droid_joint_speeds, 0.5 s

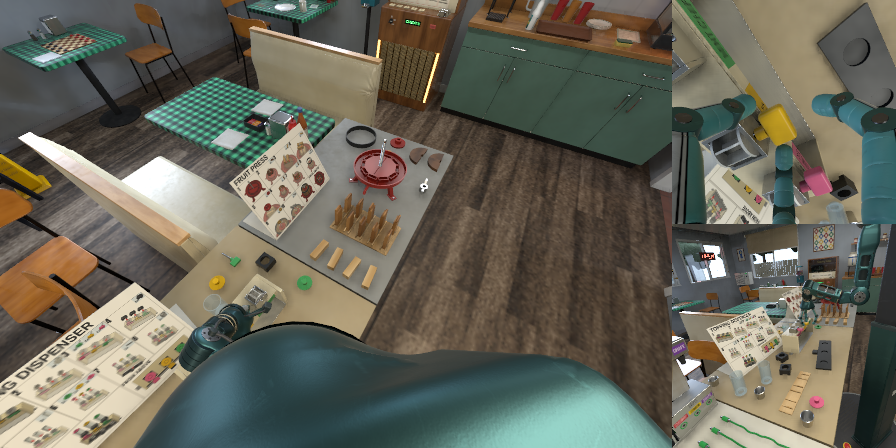R joints -39 -6 114 -35 -90 -121, 344 134 150, -1 0 -100, -90 44 1, 59, tips 0 -38 153, 33 19 152, -33 19 153. Torso joints 839. Base. Head -25 55. Camera 95 -30 923, 52 -24 -82, -42 -91 0

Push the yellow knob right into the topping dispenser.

[0.12, 0.01, 0.02, 0.18, 0.02, -0.07, 0.61, 0.000, 0.000, 0.000, 0.000, 0.000, 0.000, 0.002, 0.000, 0.000, 0.000, 0.000, 0.000, 0.000, 0.00, 0.00]
